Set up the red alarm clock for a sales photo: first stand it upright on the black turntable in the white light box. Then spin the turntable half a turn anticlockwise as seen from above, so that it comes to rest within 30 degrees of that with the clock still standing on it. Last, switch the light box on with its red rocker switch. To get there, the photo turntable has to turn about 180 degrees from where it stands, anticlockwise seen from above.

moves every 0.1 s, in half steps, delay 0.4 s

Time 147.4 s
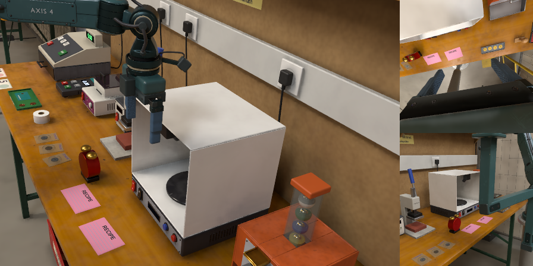C529 R477609448500600500553500415110

hold
R498500502
R495502507
R487506517502500498500
R481510526503500495500
R473512538505500493500
R467516547506500491500
R457522559506498491500
R450526569508498488500
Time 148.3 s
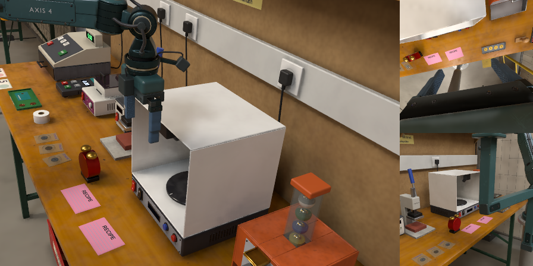C529 R476610449501600500552500415110

R444532578510498488500
R439538583509500486500
R439542583509500486500
R437544582509498486500
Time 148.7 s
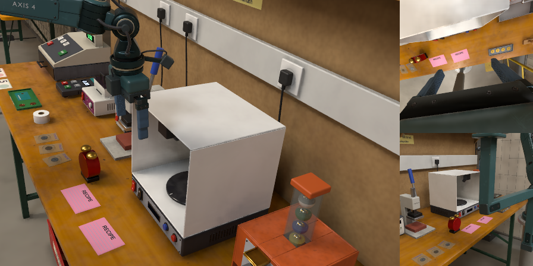C529 R470612457506600504553500415110

R438544579509498486500
R441544581511498486500
R444546578511500486500
R445548574509500486500
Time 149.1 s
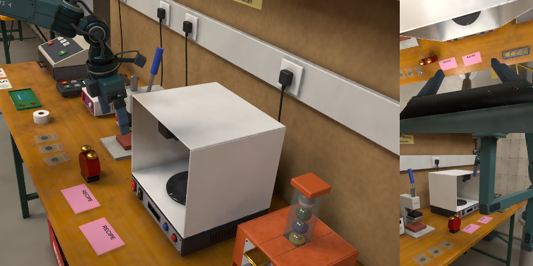C529 R456621476517598510553500415110

R447550572509498486500
R450550569509498486500
R454550564509498486500
R455550562511498486500
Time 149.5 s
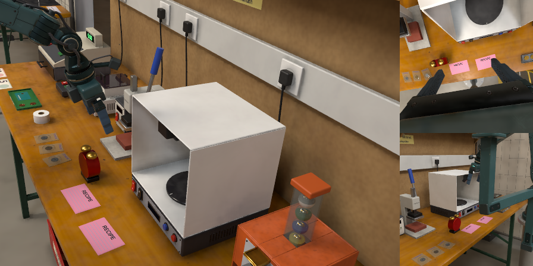C529 R445629491526595517554500416110

R460552557511498486500
R465552550509498486500
R468552545509498486500
R471552540509498486500
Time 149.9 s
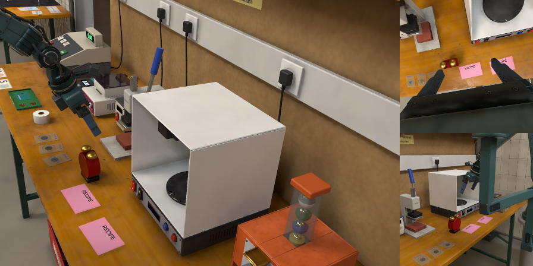C529 R433641508537590524555500416110

R478552533510500488500
R483550528510500488500
R490544520508498488500
R493536514506498491500
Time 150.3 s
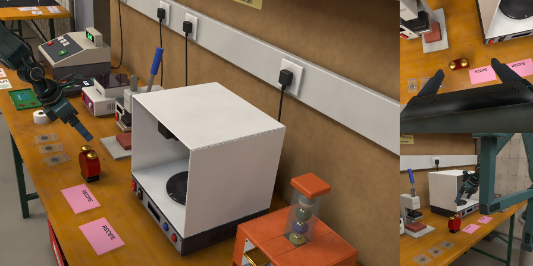C529 R425653519546583530556500417110

R498528509507500493500
R499524506505500493500
R500516502503500493500
R500510500
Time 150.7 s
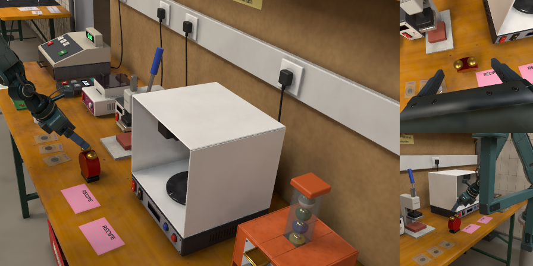C529 R422663525553577536556500417110

hold
hold
R500502502
R502504502502500500500
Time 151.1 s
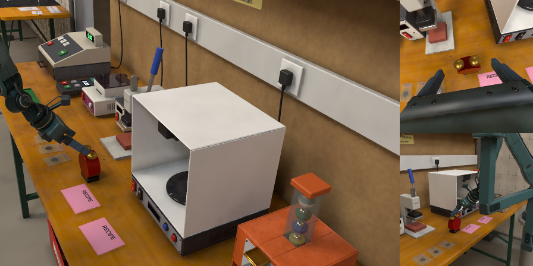C529 R421668527557572539556500417110

R502508502502500498500
R504518501501500496500
R507526505503500495500
R509534506505500493500
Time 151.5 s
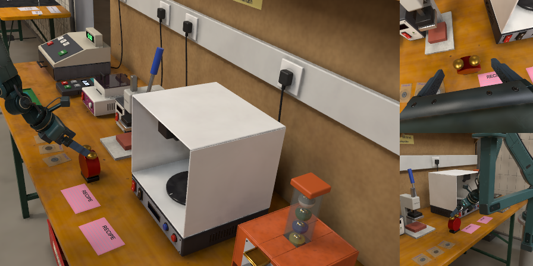C529 R421669527557572539556500417110

R512540508506500491500
R514542509506500491500
R516542509508500490500
R514540511508500488500
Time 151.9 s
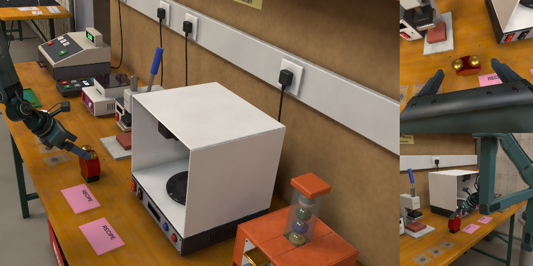C529 R422672527559570540556500417110

R514538511506500489500
R514534511506500491500
R514530511506498491500
R514524509506500491500
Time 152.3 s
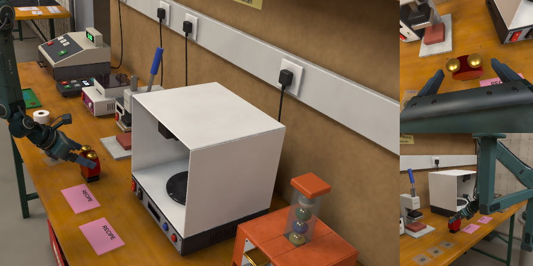C529 R426682529564563544556500417110

R511518506505500493500
R507512505503500495500
R505508503
hold
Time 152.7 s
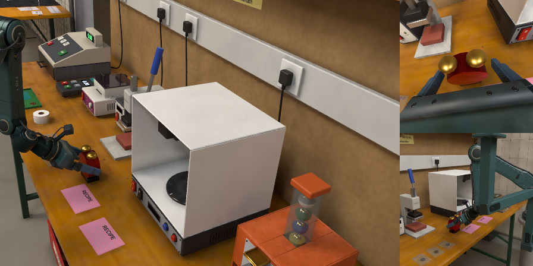C529 R429689532568556547557500418110

hold
hold
R500500500500500500460
R500500500500500500460
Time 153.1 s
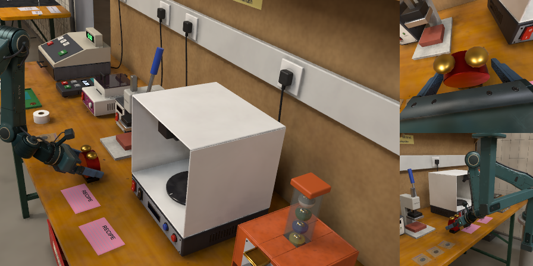C529 R430691533570553548557500418110

R500500500500500500460
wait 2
R500500500500500500460
R500500500500500500490
R502500500500500500490
R502500500500500500490
hold
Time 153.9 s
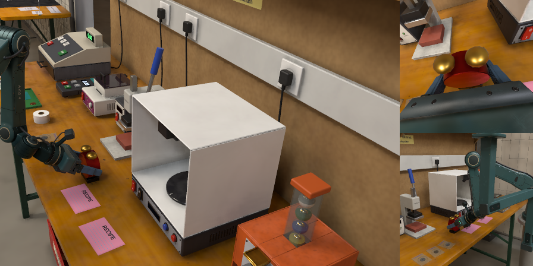C529 R430691533570553548557500418083

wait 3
R500496500
R500490500
R500482498
R502474498
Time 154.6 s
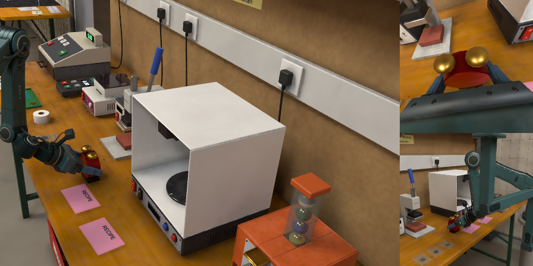C529 R430691533570553548557500418083

R504464497
R506460497
R509454492500502500500
R514450487
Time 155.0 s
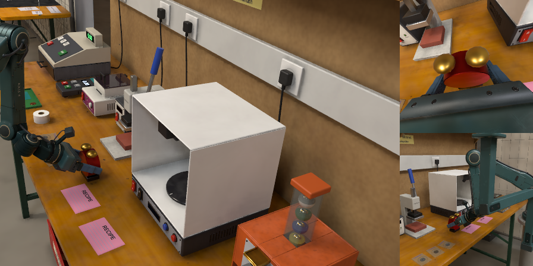C529 R430689532570553548557500417083

R519448482
R524450475
R532450465
R539454458500502500500
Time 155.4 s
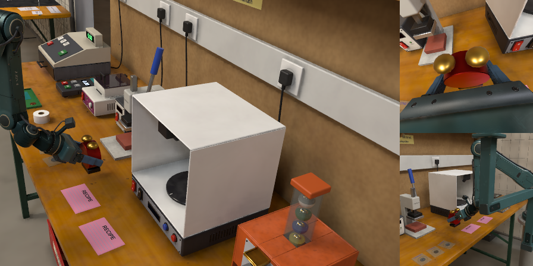C529 R432681531570553547556500417083

R544460453
R548466446
R552472441
R555476436
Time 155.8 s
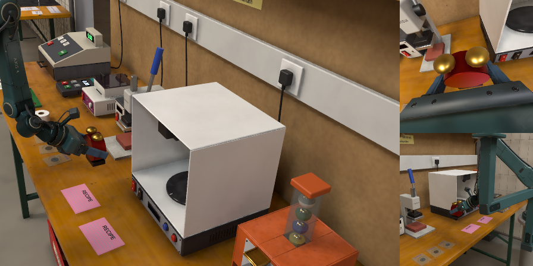C529 R438670525570553547556500417083

R557480436500502500500
R560482433
R558486434
R560486431
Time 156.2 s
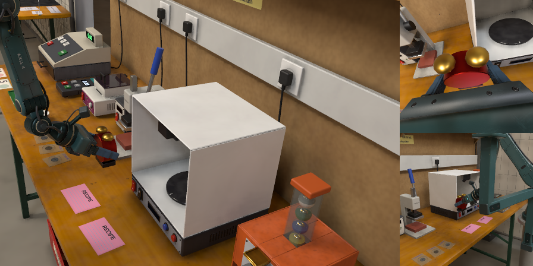C529 R448663513571553546555500416083

R559488435
R557492438
R554496444500502500500
R552498451
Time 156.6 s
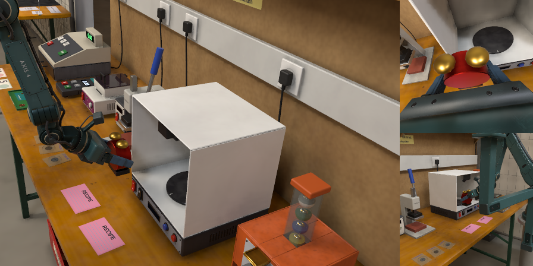C529 R461660499571553546554500416083

R544500465
R538500474500502498500
R529500484
R521502492
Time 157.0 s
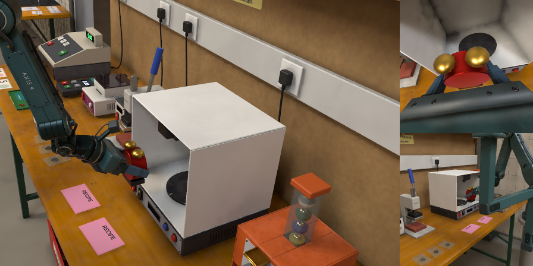C529 R473658486571553545553500415083

R516500499
R512500500
R508500500
R506500501
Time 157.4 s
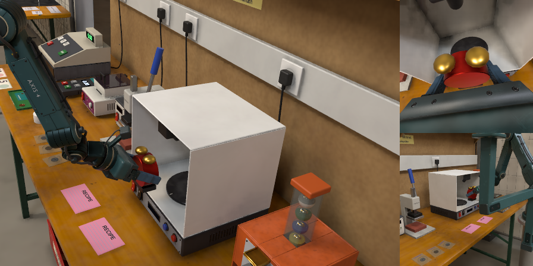C529 R480659481572553545553500415083

hold
hold
hold
R502502502
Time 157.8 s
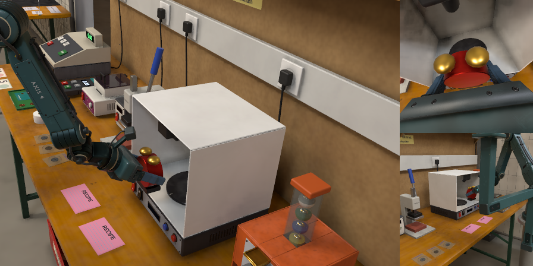C529 R483659481572553544553500415083

R505504503
R512508508
R516512511
R523514514
R532516516
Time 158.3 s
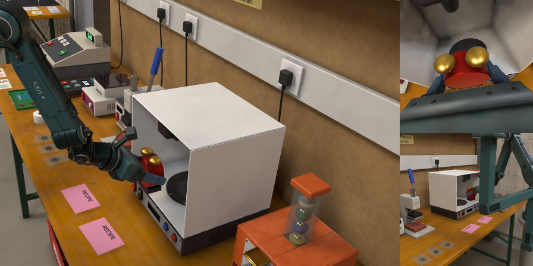C529 R483659482572553544553500415083

R541518522
R546518528
R549516529
R551514531
